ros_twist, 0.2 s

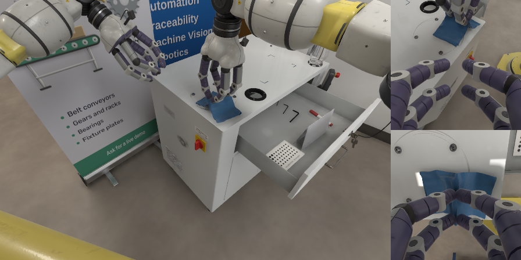R 819 132 927, 4 4 -100, -57 -82 -6, 0, tips 29 -11 234, 29 11 233, -29 12 236, -29 -13 237. L 828 399 981, 0 -71 -70, -100 -1 0, 22, tips 30 24 234, 29 -24 235, -29 -24 235, -29 24 235. Camera 149 23 1402, 67 20 -71, 28 -96 0

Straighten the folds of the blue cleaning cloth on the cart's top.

right_twist: {linear: {x: 0.021, y: 0.028, z: 0.120}, angular: {x: 0.14, y: -0.09, z: 0.00}}
right_gripper: {position: 0.000}
right_thumb: {thumb_x: 0.000, thumb_y: 0.042, thumb_z: -0.023}
right_index: {index_x: 0.000, index_y: -0.056, index_z: -0.034}
right_middle: {middle_x: 0.000, middle_y: -0.060, middle_z: -0.037}
right_ring: {ring_x: 0.000, ring_y: 0.061, ring_z: -0.041}
left_twist: {linear: {x: -0.002, y: 0.003, z: 0.001}, angular: {x: 0.00, y: 0.00, z: 0.00}}
left_gripper: {position: 0.022}
left_thumb: {thumb_x: 0.000, thumb_y: 0.000, thumb_z: 0.000}
left_index: {index_x: 0.000, index_y: 0.000, index_z: 0.000}
left_middle: {middle_x: 0.000, middle_y: 0.000, middle_z: 0.000}
left_ring: {ring_x: 0.000, ring_y: 0.000, ring_z: 0.000}
